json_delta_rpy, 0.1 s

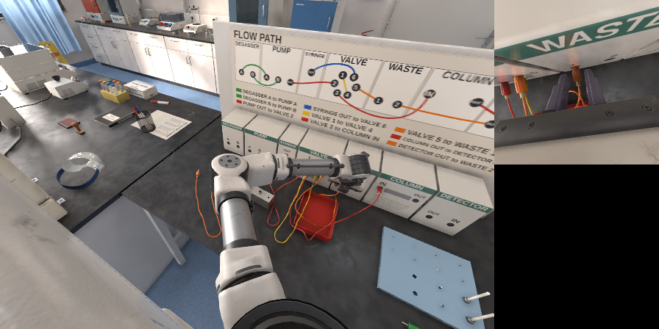R 852 -28 69, 50 0 -87, 0 -100 0, 26. Base. Head 30 44. Camera 242 41 659, 62 36 -69, 50 -87 0

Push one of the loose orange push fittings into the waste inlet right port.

{"arm": {"position": {"x": -12.3, "y": 1.8, "z": 12.4}, "rotation": {"roll": 0.0, "pitch": 0.0, "yaw": 0.7}}}
